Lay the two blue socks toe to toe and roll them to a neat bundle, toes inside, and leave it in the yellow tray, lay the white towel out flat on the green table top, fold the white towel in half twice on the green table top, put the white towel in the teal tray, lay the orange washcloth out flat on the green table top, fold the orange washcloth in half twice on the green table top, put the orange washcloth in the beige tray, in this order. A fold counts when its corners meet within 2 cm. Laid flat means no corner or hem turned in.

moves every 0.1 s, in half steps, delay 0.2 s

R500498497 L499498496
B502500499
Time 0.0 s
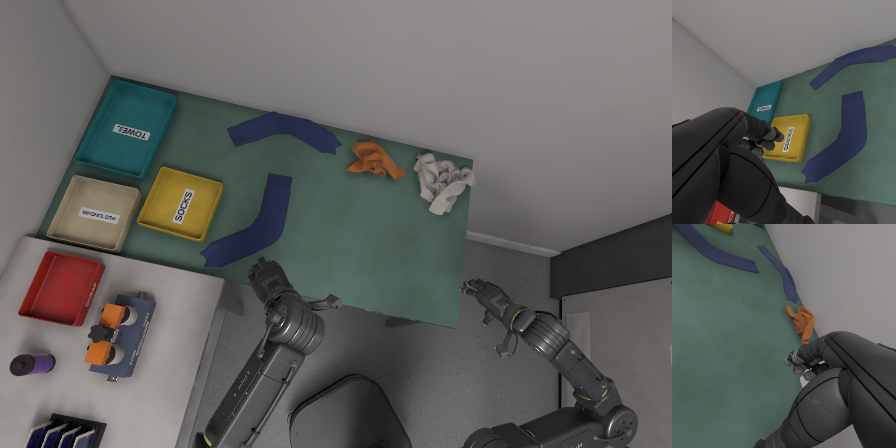C571 R612729273500600500451500587081t513490603i518589604m503589605r489590602l476588586e676716209 L491691279499600500548500412081t513510603i518411604m503410605r489410602l476412586e468663190

B507501495
L499500498 B515502490
R496500501 B523503485
B529503481
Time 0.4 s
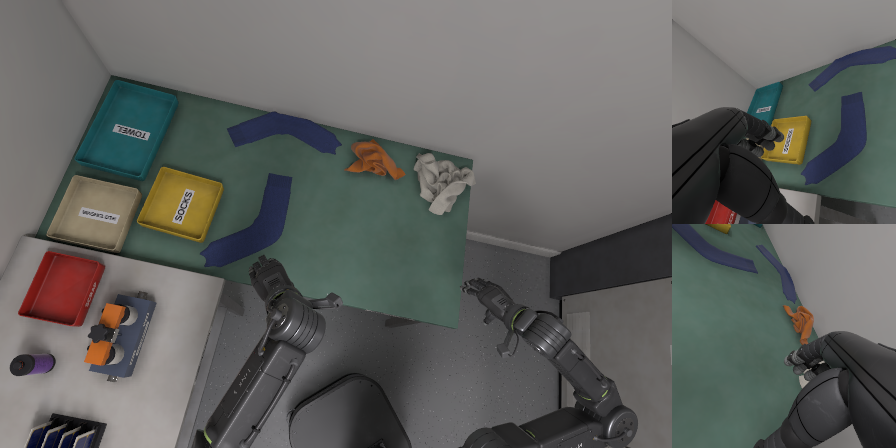C571 R612729273500600500452500588081t513490603i518589604m503589605r489590602l476588586e675716209 L491690280499600500547501412081t513510603i518411604m503410605r489410602l476412586e467663192

B535504477
B542504473
B547504469
B551505466
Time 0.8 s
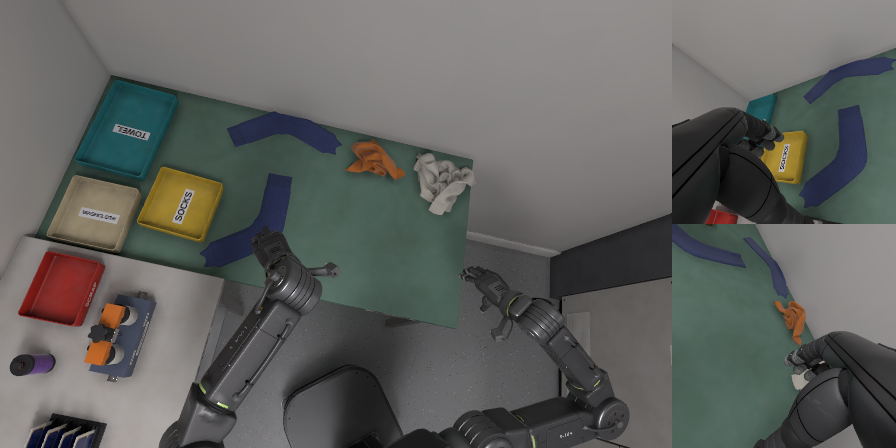C571 R612729282500600500458500591081t513490603i518589604m503589605r489590602l476588586e671716213 L491691297499600500541500409081t513510603i518411604m503410605r489410602l476412586e463663208

B554505464
B557505462
B559506461
B560506460
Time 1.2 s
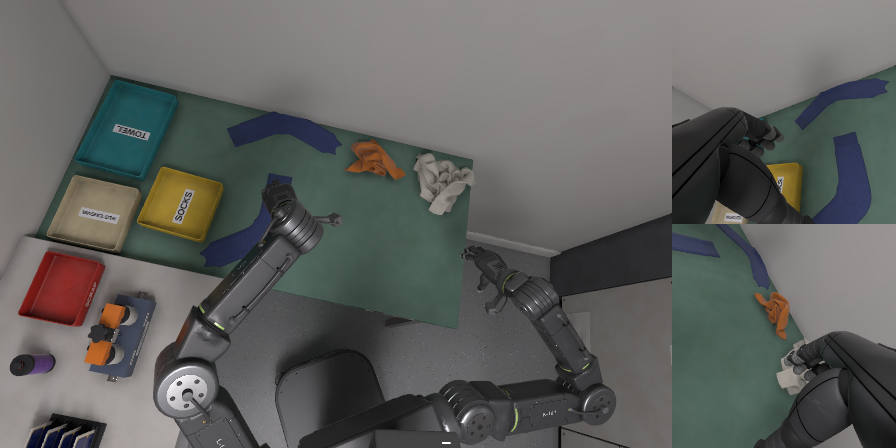C571 R613729296500600499467501595081t513490603i518589604m503589605r489590602l476588586e665716221 L494691323499600500532500405081t513510603i518411604m503410605r489410602l476412586e457663236

B560505460
B559505461
B557505463
B554505465
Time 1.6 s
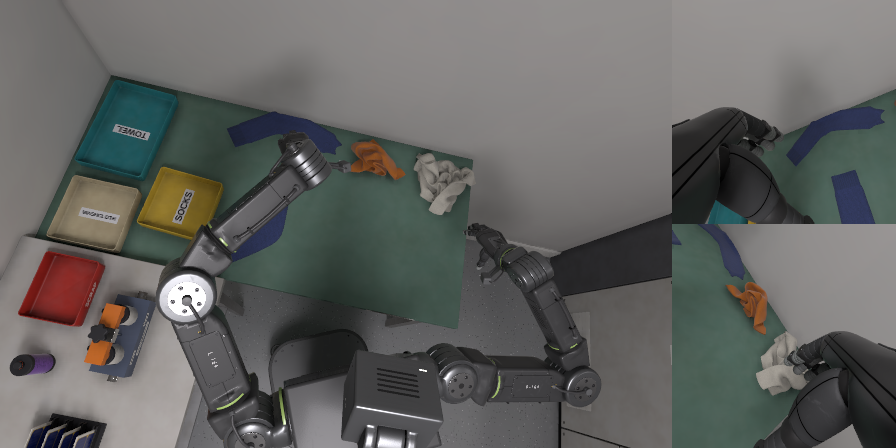C571 R616729311500600499479501598081t513490603i518589604m503589605r489590602l476588586e658716230 L501691352500600500520500402081t513510603i518411604m503410605r489410602l476412586e454663271

B550505467
B546505470
B541504473
B534503477
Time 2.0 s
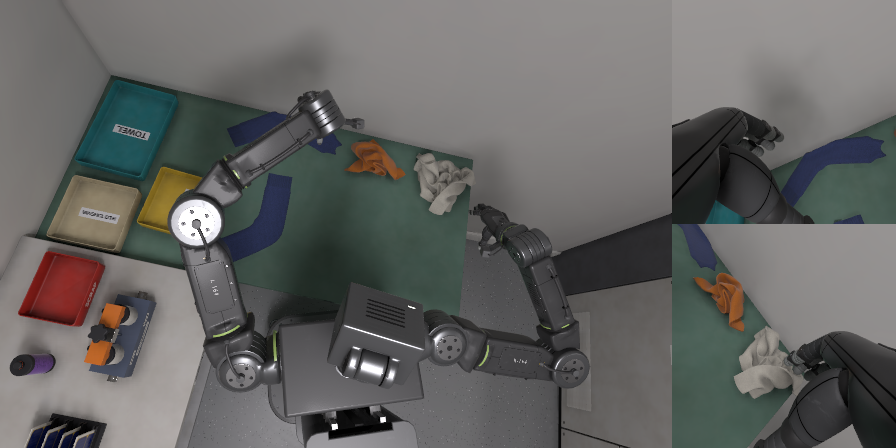C571 R620729324500600499490501599081t513490603i518589604m503589605r489590602l476588586e653716239 L511691378499600500509500400081t513510603i518411604m503410605r489410602l476412586e454663302

B527503482
B521503486
B514502491
B506501496
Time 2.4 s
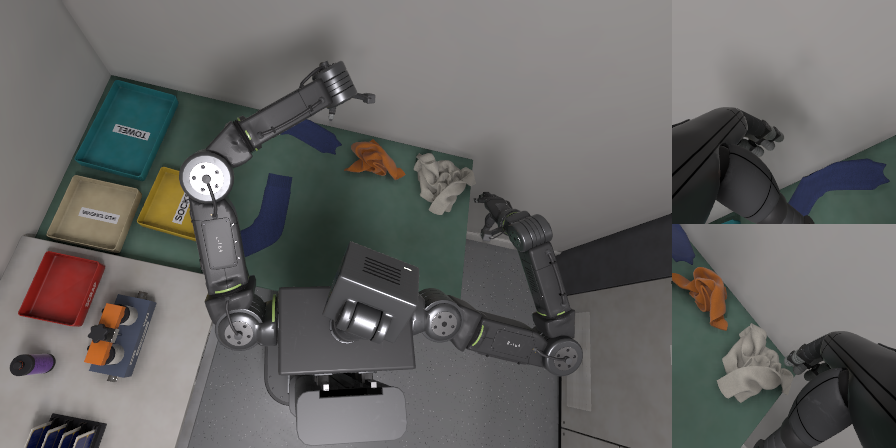C571 R623729332500600499496501600081t513490603i518589604m503589605r489590602l476588586e651716245 L518691392499600500503500400081t513510603i518411604m503410605r489410602l476412586e457663322

hold
hold
L477532491500516500500t500496501i500504501m500504500r500505500l500503502e464502492
L454570489500532500500t500490501i500510501m500510500r500510500l500507504e429504482
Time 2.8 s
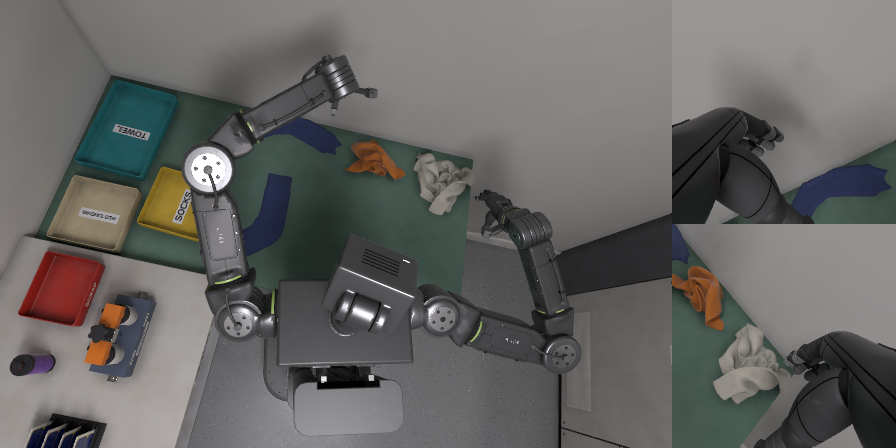C571 R623729333500600500497500600081t513490603i518589604m503589605r489590602l476588586e650716247 L519691394499600500502500400081t513510603i518411604m503410605r489410602l476412586e457663327

L439596484500544500500t500489501i500512501m500512500r500512500l500509504
L435604477499550498500t500487500i500512500m500512500r500512500l501510504
L438606474499552498500t500489500i500511500m500512500r500512500l501509503
L439606476499552498500t500495500i500502500m500502500r500506500
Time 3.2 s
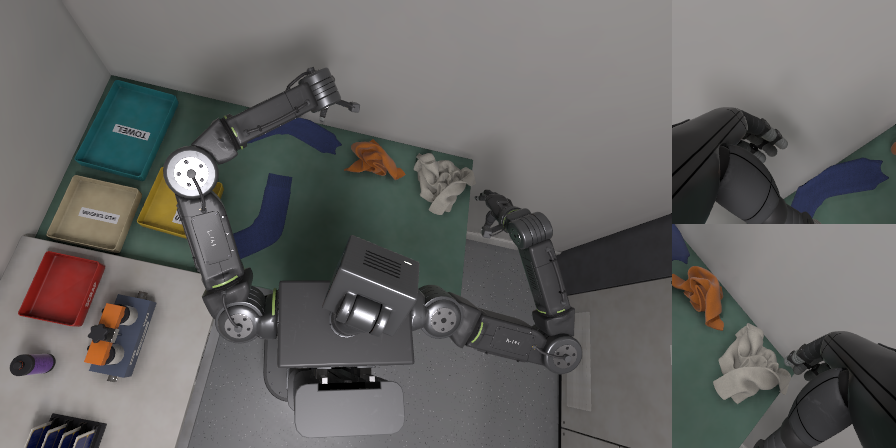C571 R623729333500600499497501600081t513490603i518589604m503589605r489590602l476588586e650716247 L513701393499600501485501401066t513500605i518422606m503421605r489421602l476420590e449664325

L442604479500552500500t501480498i500510499m500506499r500505500l500505500
L442602481500550500500t500497500i500503500m500503500
L443600483500550500500t501484497i500509499m500507499
L447596482500552500500t499506500i500498500m500501500
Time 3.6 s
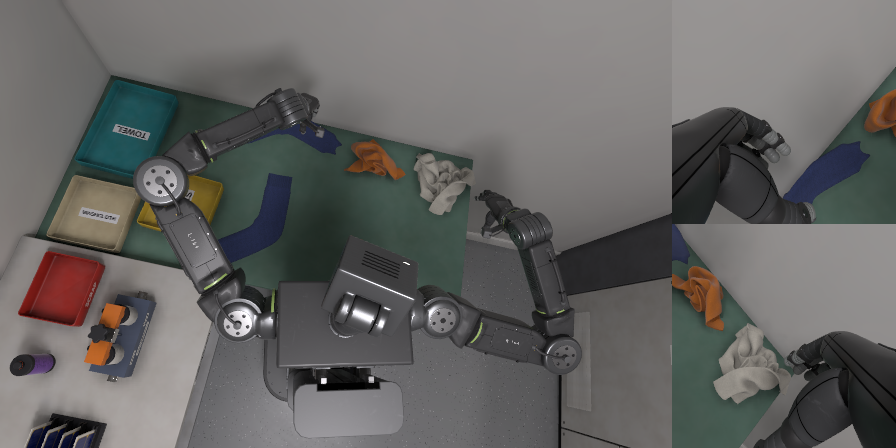C571 R623729333500600500497500600081t513490603i518589604m503589605r489590602l476588586e650716247 L504718390500600501457501410041t513485604i518433605m503429605r490430602l477429592e433675324

L453592482499552498500e454566484
L459590483499552498500
L466588485499550498500
L470588486502550499500
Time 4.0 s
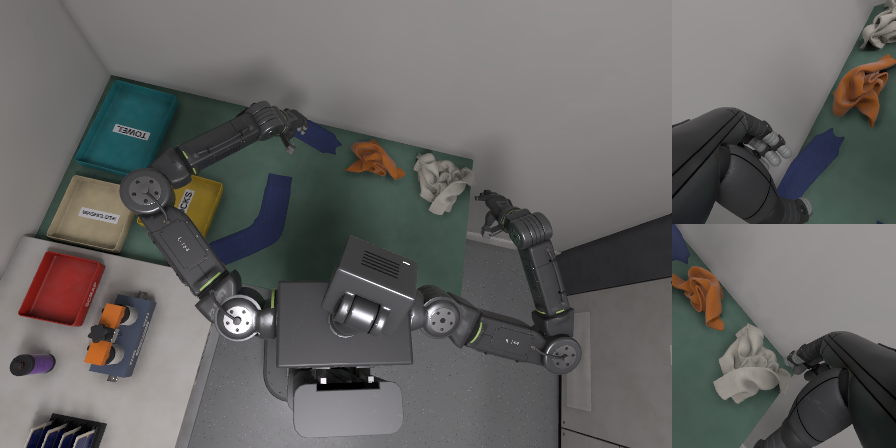C571 R623729333500600499497501600081t513490603i518589604m503589605r489590602l476588586e650716247 L496734387500600501434500425042t512487604i518433605m503432605r490432602l477430591e423686321

L473586487502550499500
L473584487500548500500
L474584485500546500500e497550503
L474582488500546500500
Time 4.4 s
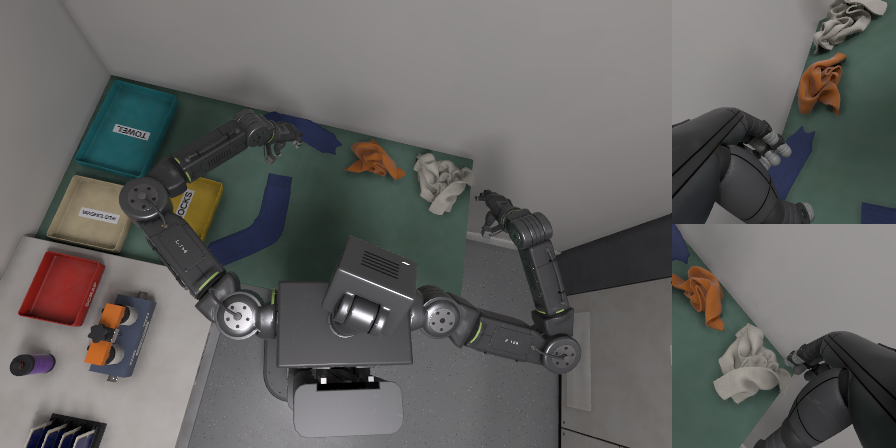C571 R623729333500600499497501600081t513490603i518589604m503589605r489590602l476588586e650716247 L491748385500600501416501446044t512489604i518432605m503432605r490432602l477430591e419696320

L477582491500546500500
L478580493500546500500
L481578493502544499500
L481576493502544499500
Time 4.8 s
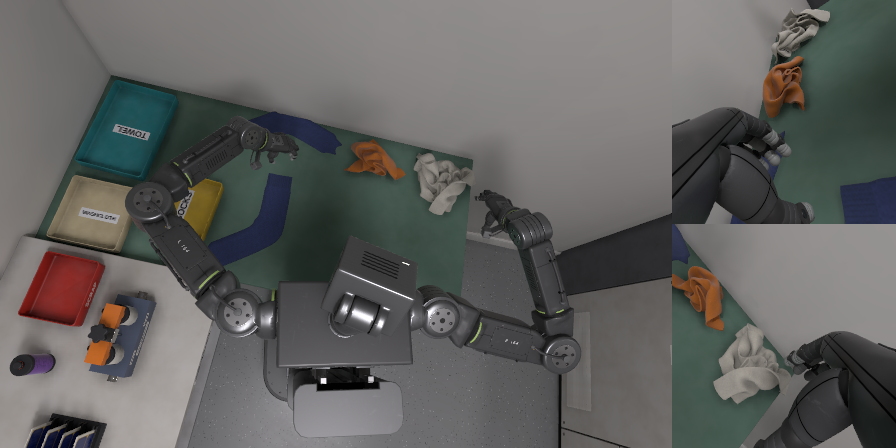C571 R623729333500600500497500600081t513490603i518589604m503589605r489590602l476588586e650716247 L487761383500600500405500469044t512489604i518432605m503432605r490432602l477430591e419705321

L484570493502544499500
L488566495500546500500
L492562497501546502500
L495558497501542502500e539530524
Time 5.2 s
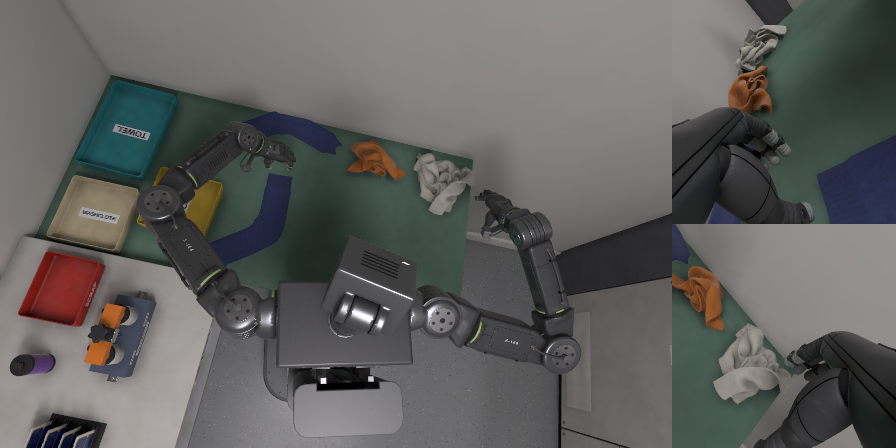C571 R623729333500600499497500600081t513490603i518589604m503589605r489590602l476588586e650716247 L484773382501600500400501494044t512489604i518432605m503432605r490432602l477429591e421713322

L496552498501530502500
L497546497
L497542497500508500500
L497536497
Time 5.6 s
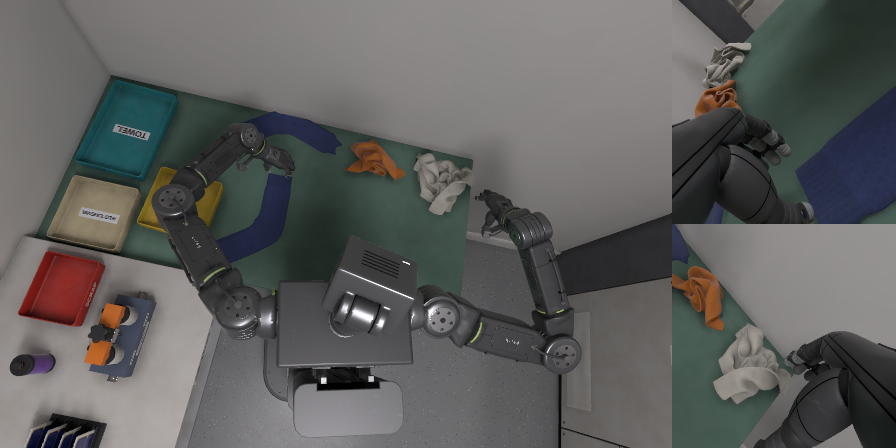C571 R623729333500600500497500600081t513490603i518589604m503589605r489590602l476588586e650716247 L483783382501600500401501515044t512489604i518432605m503432605r490432602l477430591e427719326

L497524497
hold
hold
hold
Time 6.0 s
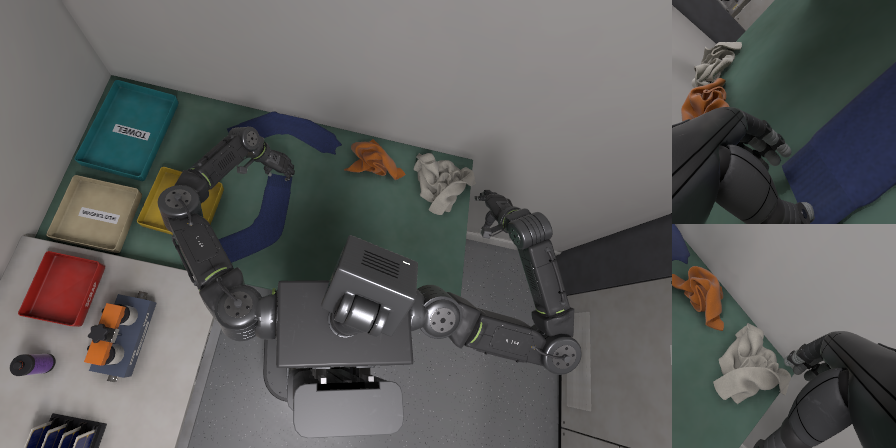C571 R623729333500600499497501600081t513490603i518589604m503589605r489590602l476588586e650716247 L483788382501600500402501517044t512489604i518432605m503432605r490432602l477429591e429722326

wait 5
L500512500
L503524500
L503532500
L503532500
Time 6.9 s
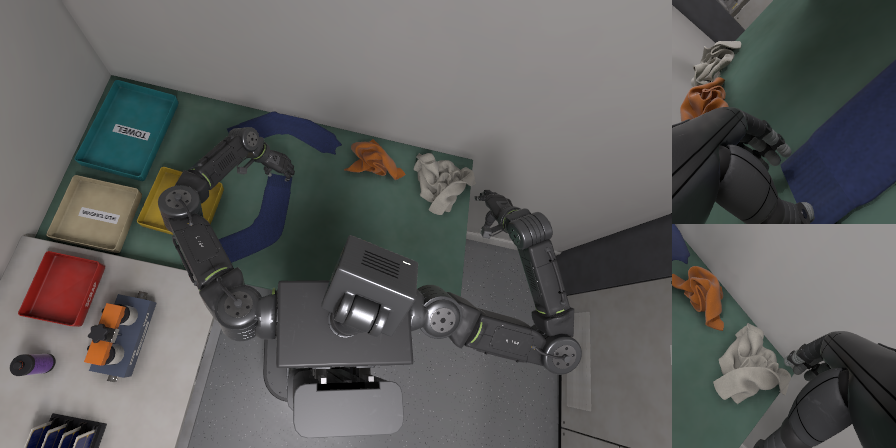C571 R623729333500600499497501600081t513490603i518589604m503589605r489590602l476588586e650716247 L483789382501600500401501517044t512489604i518432605m503432605r490432602l477430591e429723326

L503524500
L503518500
hold
L499504498
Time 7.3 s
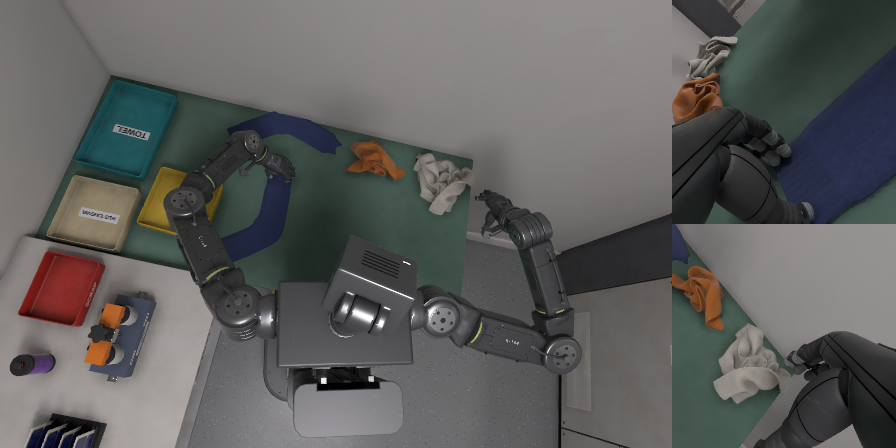C571 R623729333500600499497501600081t513490603i518589604m503589605r489590602l476588586e650716247 L484794382501600500401501517044t512489604i518432605m503432605r490432602l477429591e431726327

hold
Lm500500501
hold
Lt501501501
hold
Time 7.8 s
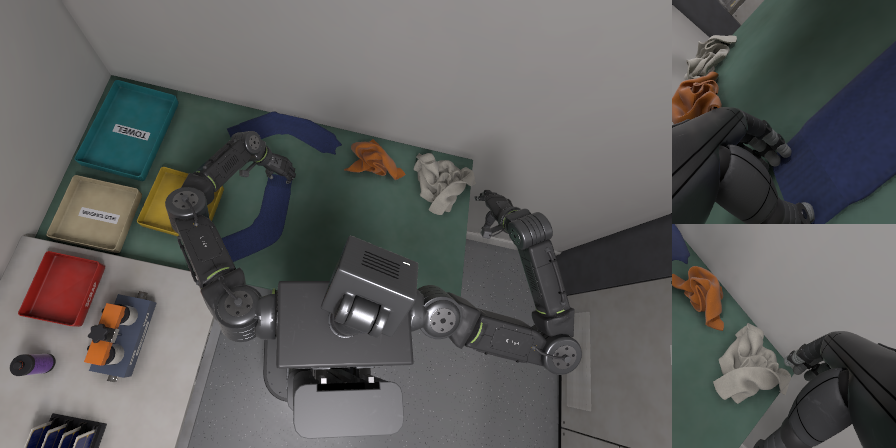C571 R623729333500600500497500600081t513490603i518589604m503589605r489590602l476588586e650716247 L484795383501600500401501517044t512489605i518432605m503432605r490432602l477429591e432726327

L497502500501498502500m500499501
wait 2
L497504497500500500500
Lt500498499i500503500m500503500r500503500l500504500
L497502497t500496499i500505500m500505500r500505500l500507500
Lm500505500r500505500
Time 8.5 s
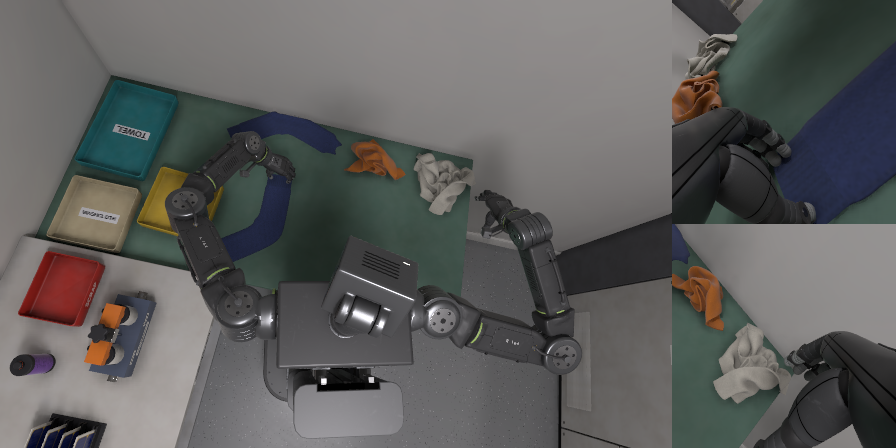C571 R623729333500600500497500600081t513490603i518589604m503589605r489590602l476588586e650716247 L484794383501600501401501517044t513489605i518432605m504432605r490432602l477430591e432726327

Lt500495500i500505500m500505500r500505500l500506500
Li500505500m500505500r500505500l500506500
Lt500496500i500505500m500505500r500505500l500506500
L497500500t500496500i500505500m500504500r500505500l500505500
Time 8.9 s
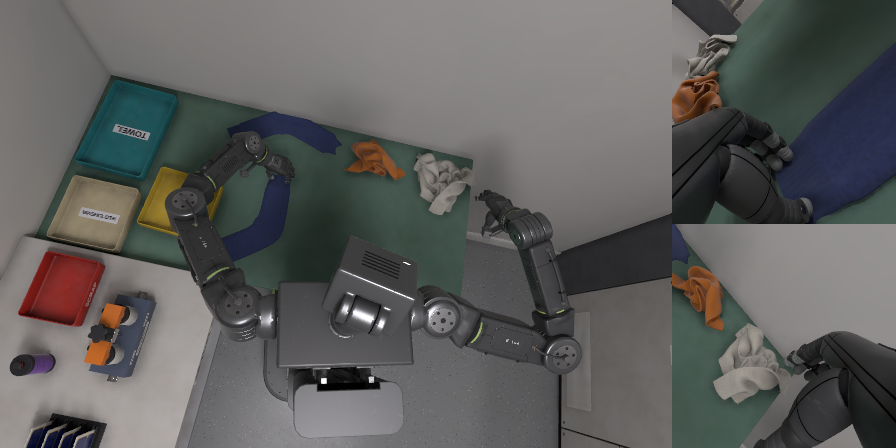C571 R623729333500600499497501600081t513490603i518589604m503589605r489590602l476588586e650716247 L484794383501600501401501517035t513485604i518438605m504438605r490438602l477438591e432726327

Lt500496500i500505500m500504500r500505500l500505500
L499500498t500496500i500505500m500504500r500505500l500505500
Lt500496500i500505500m500504500r500505500l500504500
Lt500496500i500505500m500504500r500505500l500504500
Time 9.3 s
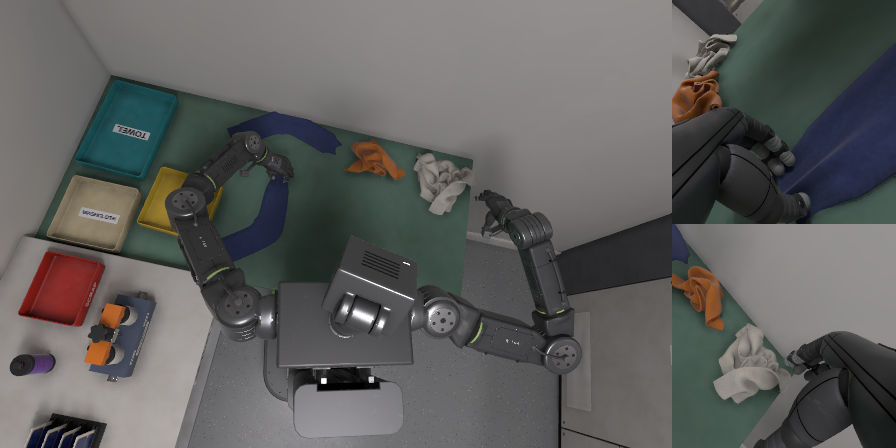C571 R623729333500600499497500600081t513490603i518589604m503589605r489590602l476588586e650716247 L484794383501600500401501517025t513481604i518443605m504444605r490444602l477445591e432726327

Lt500496500i500505500m500504500r500505500l500504500
Lt500495500i500505500m500504500r500505500l500504500
Lt500495500i500505500m500504500r500505500l500504500
Lt500495500i500505500m500504500r500505500l500504500
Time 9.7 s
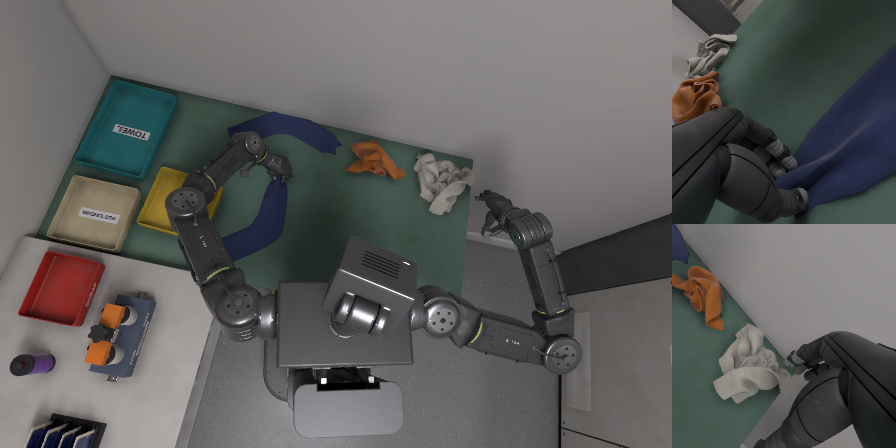C571 R623729333500600499497501600081t513490603i518589604m503589605r489590602l476588586e650716247 L484794383501600501401501517015t513477604i518449605m504449605r490450602l477450591e432726327

Lt500495500i500505500m500504500r500506500l500504500
Lt500495500i500505500m500504500r500506500l500504500
Lt500495500i500506499m500504500r500506500l500505500
Lt500494500i500506499m500504501l500505500
